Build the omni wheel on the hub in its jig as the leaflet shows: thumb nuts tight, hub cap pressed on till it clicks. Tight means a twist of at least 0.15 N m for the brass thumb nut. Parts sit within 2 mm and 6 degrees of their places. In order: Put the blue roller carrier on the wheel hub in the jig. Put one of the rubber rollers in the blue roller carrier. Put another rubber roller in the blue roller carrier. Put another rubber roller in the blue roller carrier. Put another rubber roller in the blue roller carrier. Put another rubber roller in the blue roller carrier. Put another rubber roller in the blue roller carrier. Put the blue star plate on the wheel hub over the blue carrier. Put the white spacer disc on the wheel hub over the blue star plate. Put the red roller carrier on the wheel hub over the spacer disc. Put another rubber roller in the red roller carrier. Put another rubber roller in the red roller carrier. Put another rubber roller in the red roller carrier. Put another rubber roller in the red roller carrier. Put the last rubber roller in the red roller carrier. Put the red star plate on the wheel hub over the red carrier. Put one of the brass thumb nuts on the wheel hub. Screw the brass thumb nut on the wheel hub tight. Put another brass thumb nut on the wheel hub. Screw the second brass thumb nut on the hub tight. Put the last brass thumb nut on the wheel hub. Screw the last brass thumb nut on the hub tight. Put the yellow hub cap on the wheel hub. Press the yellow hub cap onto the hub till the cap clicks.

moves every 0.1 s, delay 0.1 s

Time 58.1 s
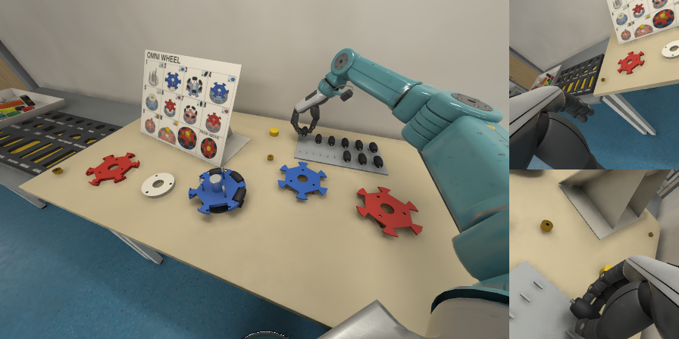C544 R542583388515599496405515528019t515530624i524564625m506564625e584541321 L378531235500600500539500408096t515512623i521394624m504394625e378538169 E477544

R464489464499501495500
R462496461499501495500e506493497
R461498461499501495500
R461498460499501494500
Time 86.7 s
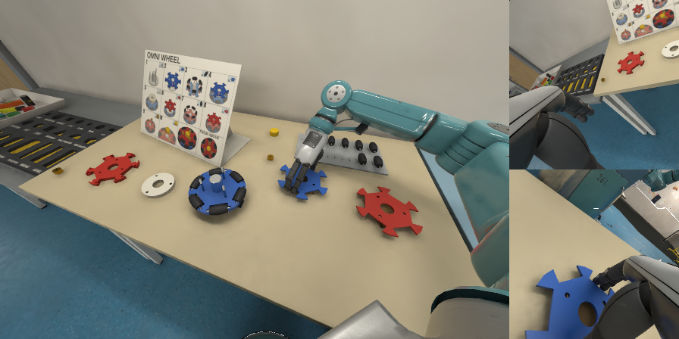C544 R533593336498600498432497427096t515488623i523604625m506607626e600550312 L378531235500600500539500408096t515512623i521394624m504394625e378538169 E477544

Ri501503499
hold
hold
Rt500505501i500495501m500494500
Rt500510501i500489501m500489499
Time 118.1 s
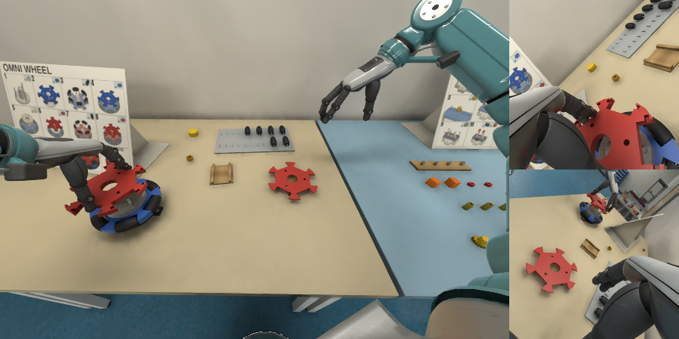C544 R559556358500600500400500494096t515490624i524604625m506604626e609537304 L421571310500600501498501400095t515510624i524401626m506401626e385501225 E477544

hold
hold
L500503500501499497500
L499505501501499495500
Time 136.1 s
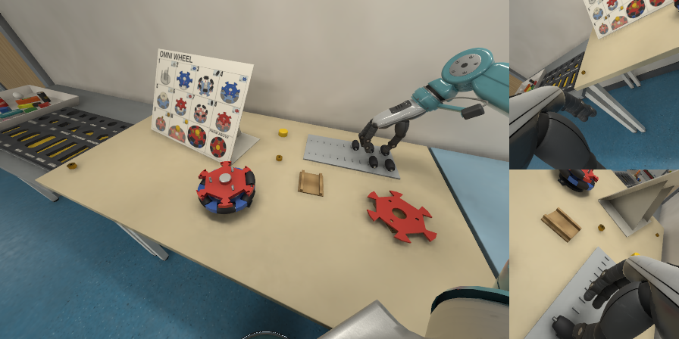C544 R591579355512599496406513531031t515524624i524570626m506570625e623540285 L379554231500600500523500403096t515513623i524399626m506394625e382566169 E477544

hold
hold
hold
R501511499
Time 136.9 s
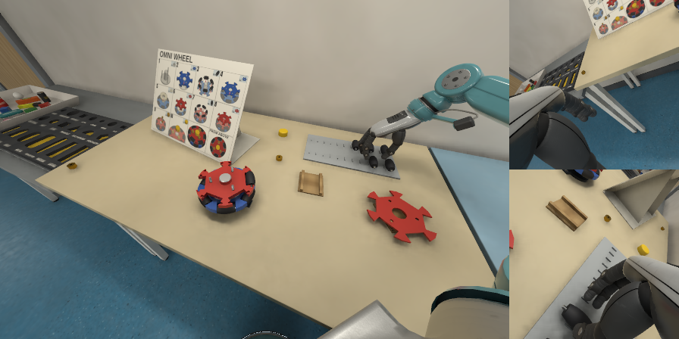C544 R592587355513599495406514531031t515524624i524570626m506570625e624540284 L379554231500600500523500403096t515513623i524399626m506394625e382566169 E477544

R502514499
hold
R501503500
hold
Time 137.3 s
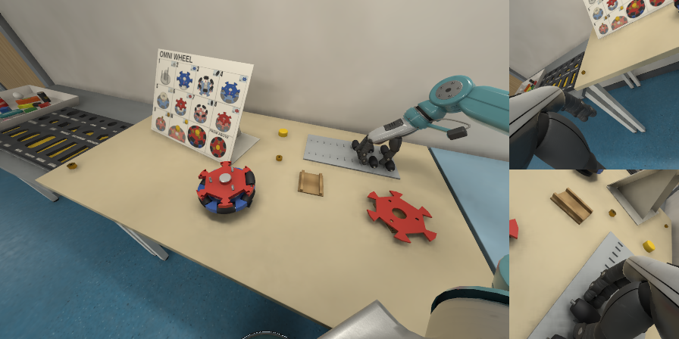C544 R593592355513599496406514531031t515524624i524570626m506570625e624540283 L379554231500600500523500403096t515513623i524399626m506394625e382566169 E477544

hold
Ri500500499
Rt500502500i500496499m500498500
Rt500505500i500494500m500495500
Ri500496500m500495500
Rt500504500i500496500m500494500
Rt500504500i500495500m500494500
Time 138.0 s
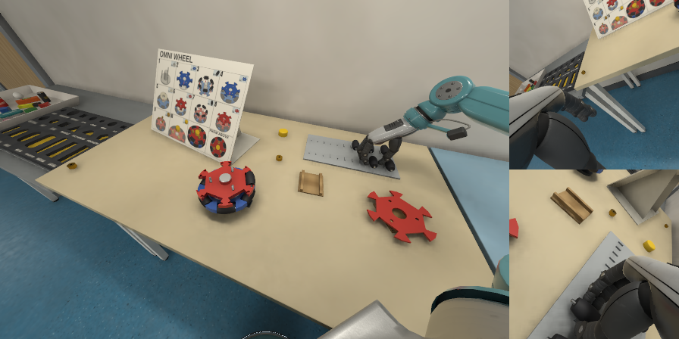C544 R593592355513599496406514531023t515528624i524566625m506566626e624540283 L379554231500600500523500403096t515513623i524399626m506394625e382566169 E477544

Rt500501500m500499500
R500500500t500503499i499499500m500498499
Rt500504498i499500499
R500499500
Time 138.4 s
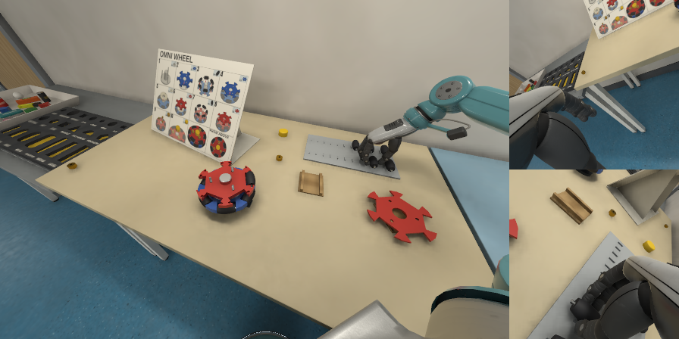C544 R593592355513599496406514531021t515528625i524564626m507564626e624540283 L379554231500600500523500403096t515513623i524399626m506394625e382566169 E477544

R499491500t500504499i500499499
R496481501t500503500
R486472501500504498500i500498500
R474468500499510496500
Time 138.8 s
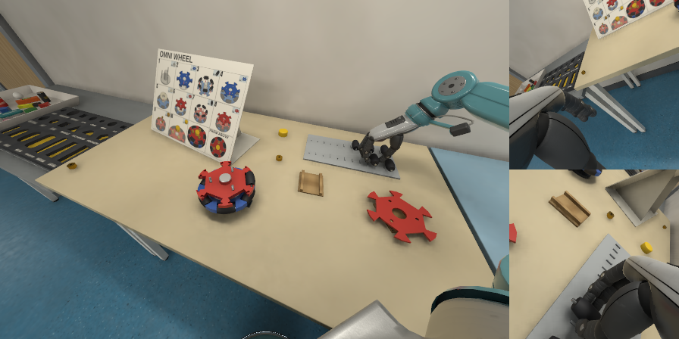C544 R592588355513599496406514531020t515529624i524565625m507564626e624540283 L379554231500600500523500403096t515513623i524399626m506394625e382566169 E477544

R461475497499516495500
R451485496499520494500t500504499i500497499m500497499
R447493495498522494500
R446494496497524494500
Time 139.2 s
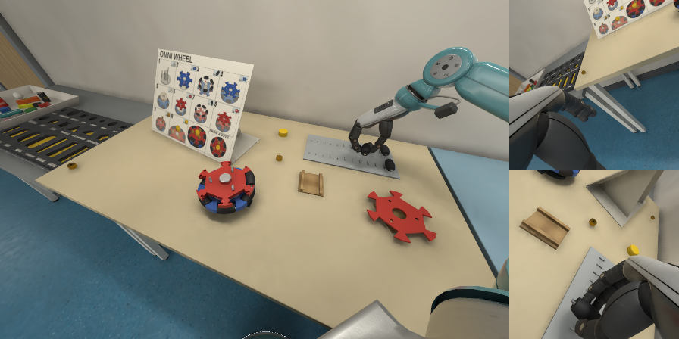C544 R578578354519598491415521549020t515529624i524564626m507564626e622541287 L379554231500600500523500403096t515513623i524399626m506394625e382566169 E477544

R446494496496525494500
R446495496495527493500e465510543
R446495496494528493500e459507544
R446495496494528494500e454504542
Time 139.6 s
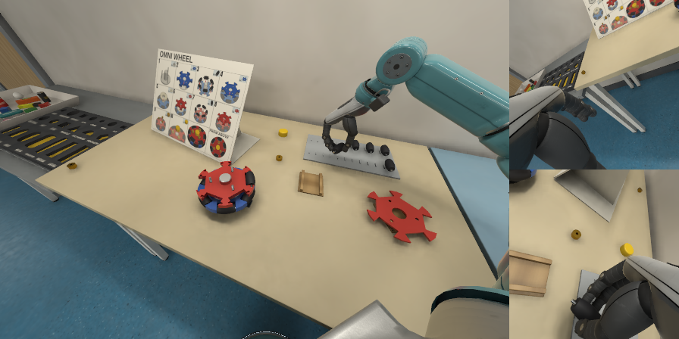C544 R556576351523595478440532574020t515529624i524564625m507564626e612546301 L379554231500600500523500403096t515513623i524399626m506394625e382566169 E477544

R447495496493528495500e451499538
R448495496492528495500e450489533
R448495496492528496500e451480527
R448495496492528497500e453474521
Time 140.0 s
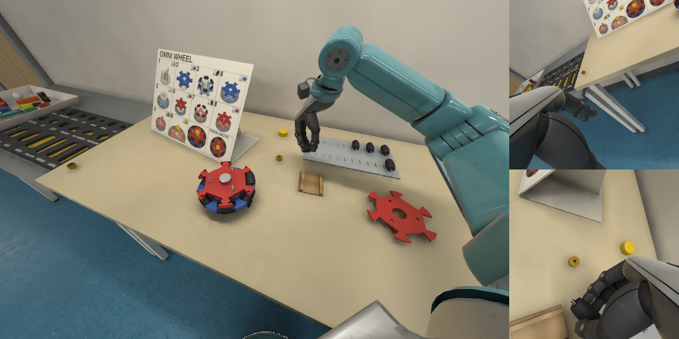C544 R533573349519590460476544587020t515529624i524564625m507564626e592545317 L379554231500600500523500403096t515513623i524399626m506394625e382566169 E477544

R449495496492527498500e453472516
R449495496492525498500e454472511
R449495495493524499500e454472507
R449496495493522500500e455474503
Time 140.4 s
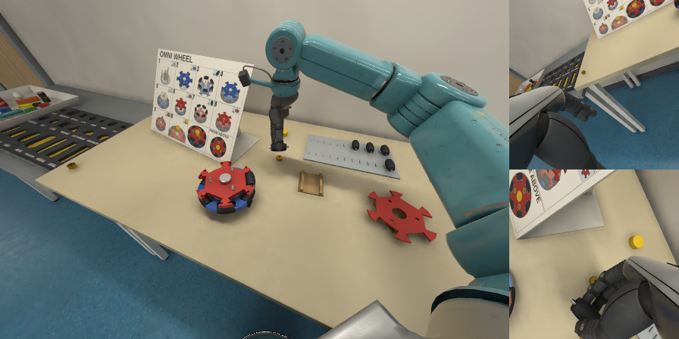C544 R514571346506584446508553584020t515529624i524564625m507564626e572534324 L379554231500600500523500403096t515513623i524399626m506394625e382566169 E477544

R452501492494520501500e461480500
R457507489495517501500e466493500
R470513486497511501500e480503501
R483517485499505501500
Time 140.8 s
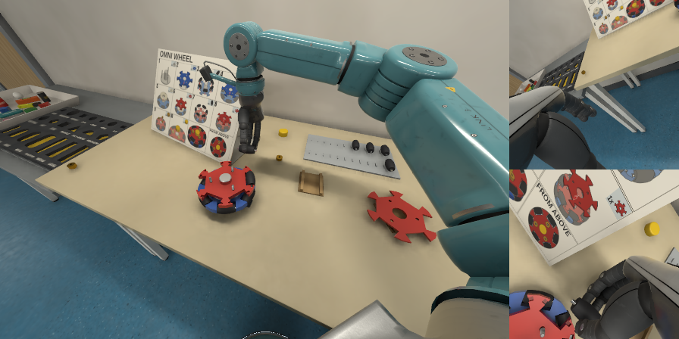C544 R491571342488578439535561571020t515529624i524564625m507564626e555526325 L379554231500600500523500403096t515513623i524399626m506394625e382566169 E477544

R494514489
hold
R500500499
hold
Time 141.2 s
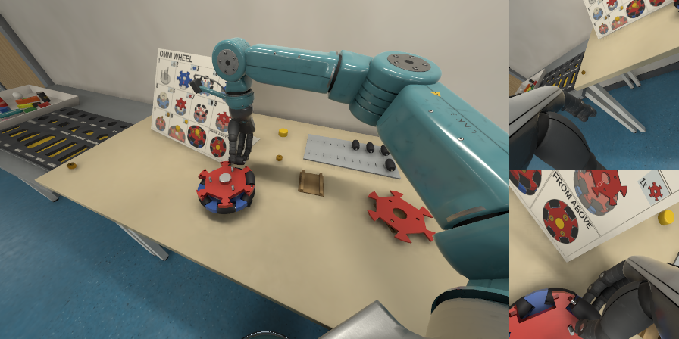C544 R486576338484577439537562569020t515529624i524564625m507564626e553528325 L379554231500600500523500403096t515513623i524399626m506394625e382566169 E477544

hold
R500503500499500499500
R500505500t501505499
R499506500499500499500
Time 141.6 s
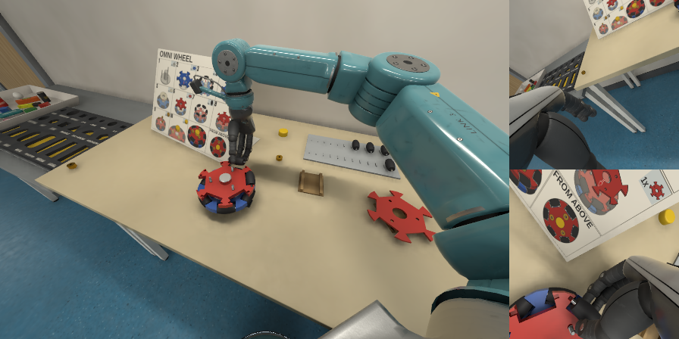C544 R486577338485577438538562568020t515529624i524564625m507564626e553528325 L379554231500600500523500403096t515513623i524399626m506394625e382566169 E477544

R499505500
hold
R499501501501500501500
R500502501503500506500
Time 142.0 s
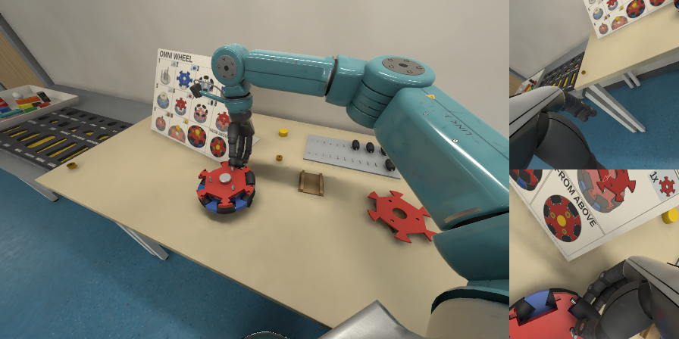C544 R486578338485577438538563568020t516529624i524564625m507564626e552529325 L379554231500600500523500403096t515513623i524399626m506394625e382566169 E477544

R502503500505500511500
R503505499504500509500
R502505499
hold
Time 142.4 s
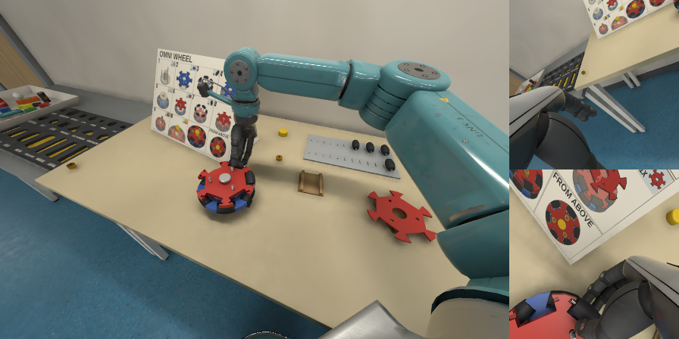C544 R486579338477578441531563571020t516529624i524564625m507564626e559531325 L379554231500600500523500403096t515513623i524399626m506394625e382566169 E477544

hold
hold
Rt501504499i499499500
Rt500501500i500499500m500499500
R500499501t500499500i500501500m500501500
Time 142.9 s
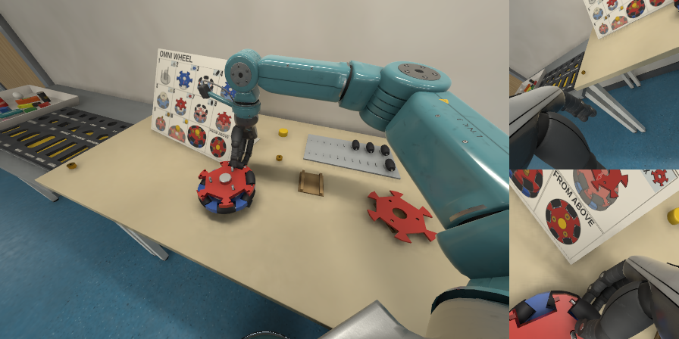C544 R486580338477578442531563571020t516529624i524564625m507564626e560531326 L379554231500600500523500403096t515513623i524399626m506394625e382566169 E477544

R501498502t500498500m500502500
R502495504t500498500i500502500m500502500
R503491506t500498500i500503500m500503500
R504487509t500497500i500504500m500505500
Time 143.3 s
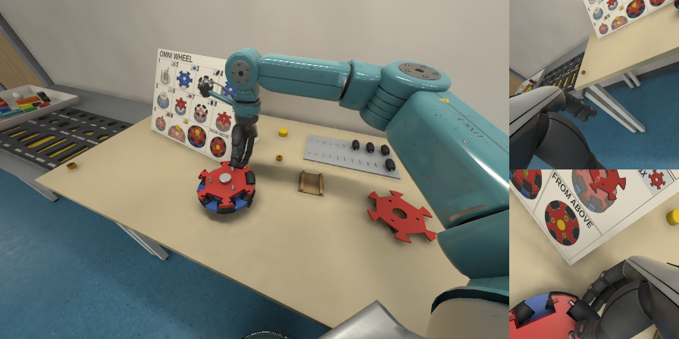C544 R487579339477578442531563571023t516527624i524565625m507565626e560531325 L379554231500600500523500403096t515513623i524399626m506394625e382566169 E477544

R506484512i500504500
R515484517501495500500
R528487520503490499500t500499500
R542494520505483499500e527495496
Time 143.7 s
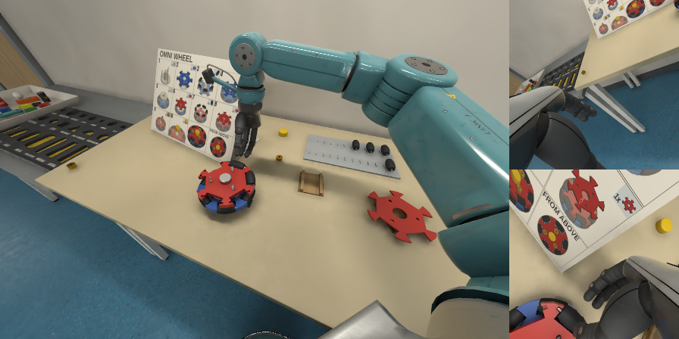C544 R489574343477578442530563572030t515525624i524569625m507570626e560529325 L379554231500600500523500403096t515513623i524399626m506394625e382566169 E477544

R552500519507477498500
R557504519509473499500
R558505519510470500500
R558505518511468501500
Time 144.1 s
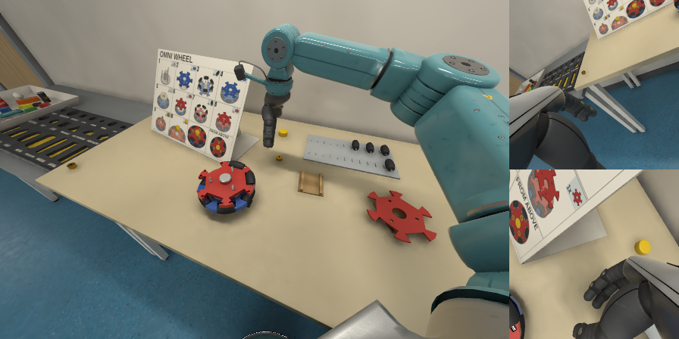C544 R511573353497584446507555584031t515524624i524570625m507570626e574529323 L379554231500600500523500403096t515513623i524399626m506394625e382566169 E477544

R558505517511467502500e546506481
R557505516510467503500
R557505516510467504500
R558505517509467505500
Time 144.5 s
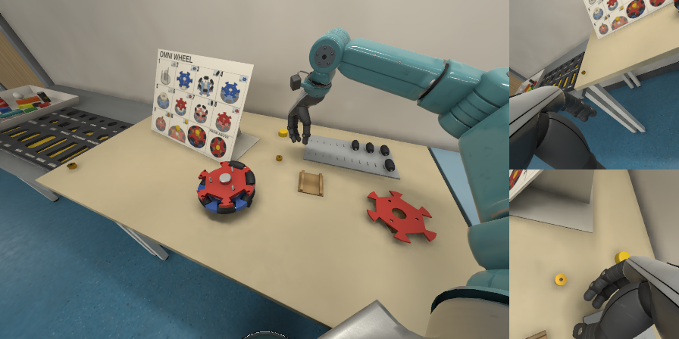C544 R535575361516591462465541584031t515524624i524570625m507570626e594532315 L379554231500600500523500403096t515513623i524399626m506394625e382566169 E477544

R559505517508467506500
R560505517507468507500
R561505518507470508500
R559505518505473507500
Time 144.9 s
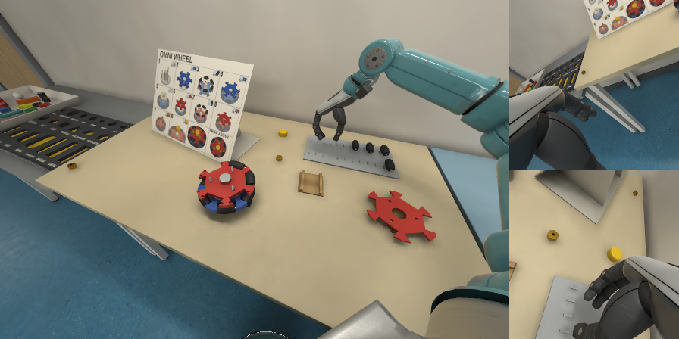C544 R560578369520596482427527563031t515524624i524570625m507570626e608538306 L379555231500600500523500403096t515513623i524399626m506394625e382566169 E477544

R554505516504477506500
R544505513503482505500
R534504510502487503500
R519502506501493501500
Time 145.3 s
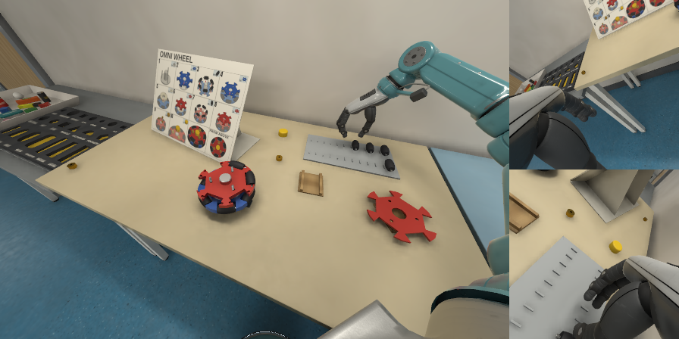C544 R582580376514599494408515537031t515524624i524570625m507570626e609540304 L379555231500600500523500403096t515513623i524399626m506394625e382566169 E477544

hold
hold
R500500500
hold
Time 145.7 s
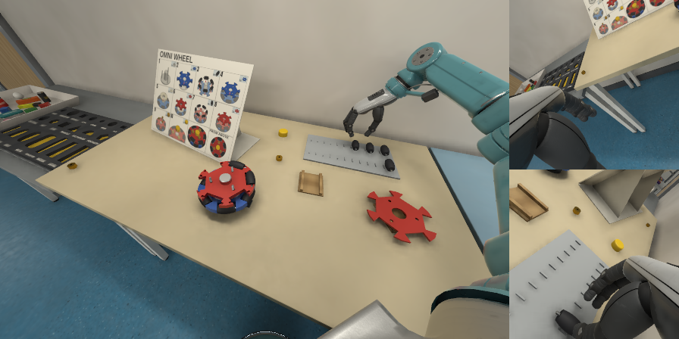C544 R587580377513599495406514531031t515524624i524570625m507570626e607540306 L379555231500600500523500403096t515513623i524399626m506394625e382566169 E477544

R501505501
R502514501e501499500
R503521501e502502497
R503521500
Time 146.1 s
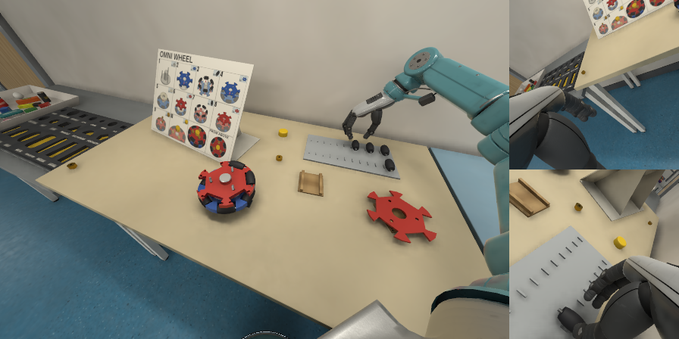C544 R587583378513599495406514531031t515524624i524570625m507570626e607540306 L379554231500600500523500403096t515513623i524399626m506394625e382566169 E477544

R502519499
R502515499
R502510499
hold
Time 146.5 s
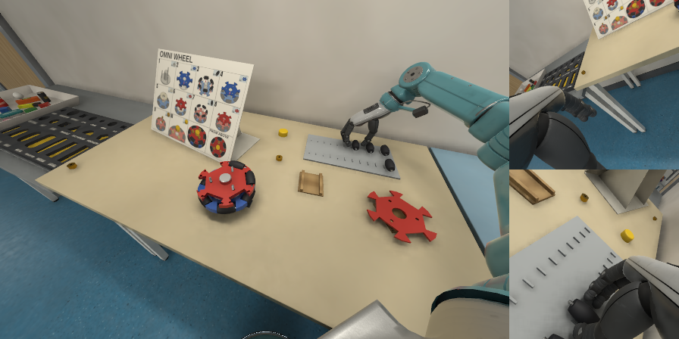C544 R588591377513599495406514531031t515524624i524570625m507570626e608542305 L379554231500600500523500403096t515513623i524399626m506394625e382566169 E477544

R500501500
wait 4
Rt500504500i500495500m500495500
Rt500505500m500494500
Ri500495500m500494500
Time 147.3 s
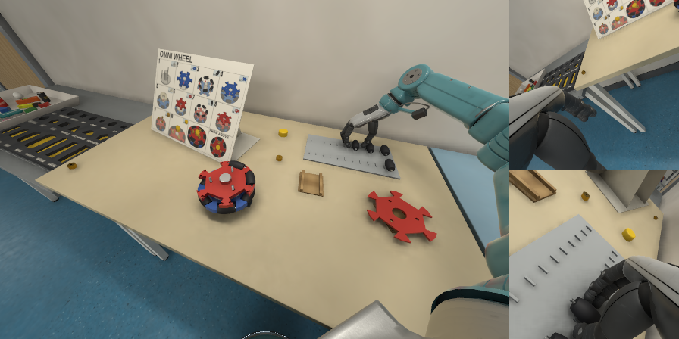C544 R588592377513599495406514531030t515525624i524569625m507569626e608542305 L379554231500600500523500403096t515513623i524399626m506394625e382566169 E477544

Rt500504500i499495500m500494499
Rt500504500i499495500m500499499
R500500500t500503499i499499499m499498499
R499496500t500504499i500499499m499498499
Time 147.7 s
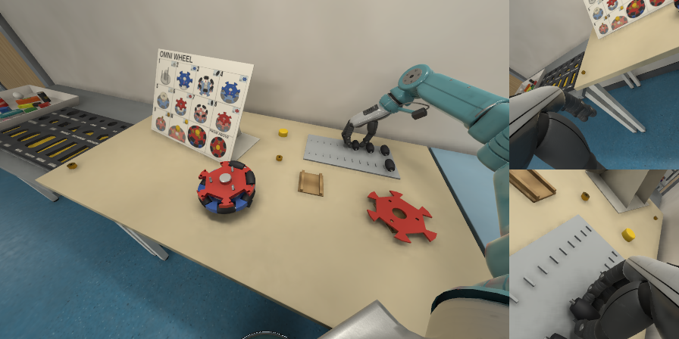C544 R588592377513599495406514531021t515528625i524564626m507564626e608542305 L379554231500600500523500403096t515513623i524399626m506394625e382566169 E477544

R497486500
R491476498500500499500t500505499i500497499m500496499
R479470492500502498500
R468471485500504497500
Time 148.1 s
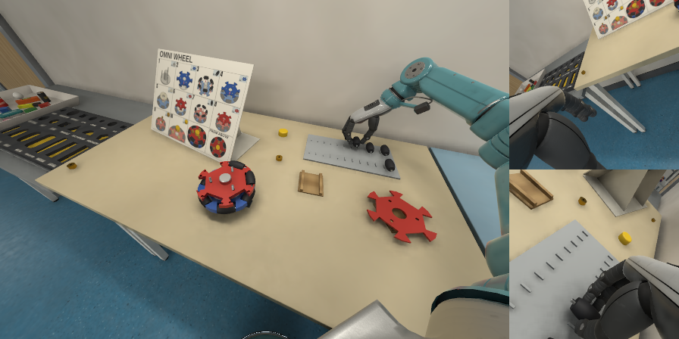C544 R587586377513599495406514531020t515529624i524564625m506564625e608541305 L379554231500600500523500403096t515513623i524399626m506394625e382566169 E477544

R460479478500506496500
R455488474499506495500
R453493473499507495500
R453494473499507495500
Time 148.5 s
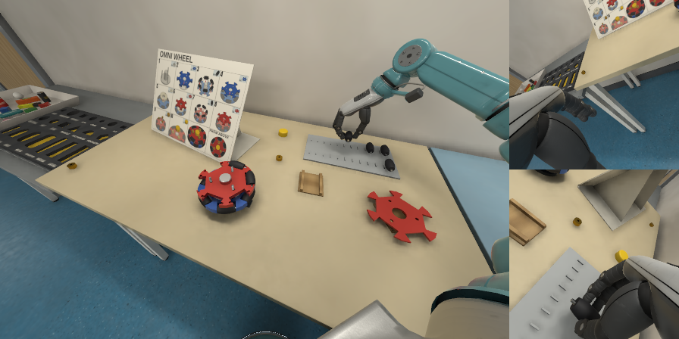C544 R571577369519598494410520538020t515529624i524564625m506563625e612539301 L379554231500600500523500403096t515513623i524399626m506394625e382566169 E477544

R452494474498508495500e495493505
R451495476498508495500
R449495479498508495500
R448495482498508494500
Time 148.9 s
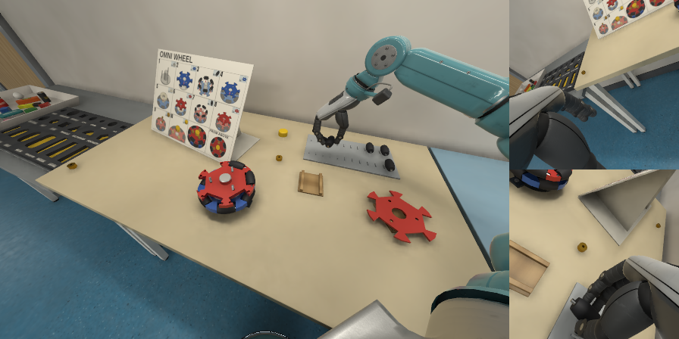C544 R552575358526596490416528547020t515529624i524564625m506563625e609537304 L379554231500600500523500403096t515513623i524399626m506394625e382566169 E477544

R447495485497509494500
R447495488497509495500
R447495490497509495500e456485525
R446495491497509494500
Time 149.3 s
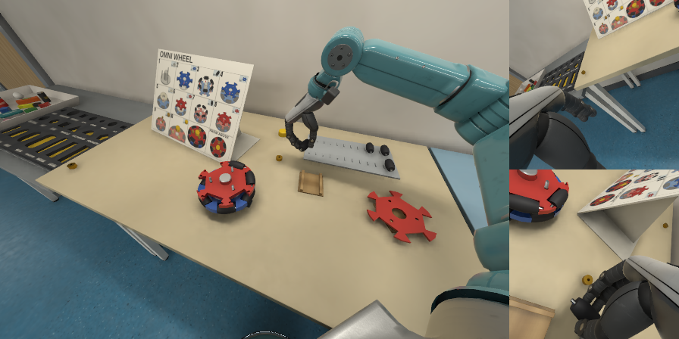C544 R530573351533593483426536556020t515529624i524564625m506563625e596533314 L379555231500600500523500403096t515513623i524399626m506394625e382566169 E477544

R446495492498509494500
R446496492498508495500
R446495491497508495500
R446496491497508495500
